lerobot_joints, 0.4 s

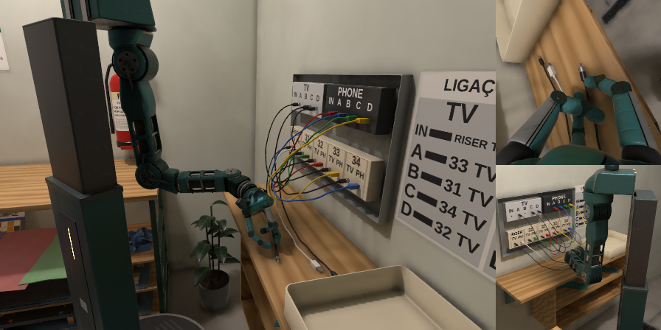R joints 55 -3 97 101 51 80, 189 -435 42, -17 -67 -72, 19 70 -69, 30, tips 0 30 107, 18 10 152, -17 10 152. Torso joints 735. Base. Camera -421 -826 493, 75 60 -30, 63 -78 1
{"j1.pos": 55.0, "j2.pos": -2.8, "j3.pos": 96.7, "j4.pos": 101.3, "j5.pos": 50.7, "j6.pos": 80.1, "grip.pos": 20, "thumb_x.pos": 0.0, "thumb_y.pos": 29.5, "thumb_z.pos": 106.6, "index_x.pos": 17.5, "index_y.pos": 10.1, "index_z.pos": 152.2, "middle_x.pos": -17.0, "middle_y.pos": 9.8, "middle_z.pos": 152.2, "t1.pos": 734.8, "forward.pos": 0.0, "left.pos": 0.0, "turn_left.pos": 0.0}

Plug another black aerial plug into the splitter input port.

{"j1.pos": 55.3, "j2.pos": -2.3, "j3.pos": 95.9, "j4.pos": 101.0, "j5.pos": 50.5, "j6.pos": 80.5, "grip.pos": 20, "thumb_x.pos": 0.0, "thumb_y.pos": 29.4, "thumb_z.pos": 106.7, "index_x.pos": 17.4, "index_y.pos": 9.9, "index_z.pos": 151.7, "middle_x.pos": -17.2, "middle_y.pos": 10.2, "middle_z.pos": 151.7, "t1.pos": 734.4, "forward.pos": 0.0, "left.pos": 0.0, "turn_left.pos": 0.0}
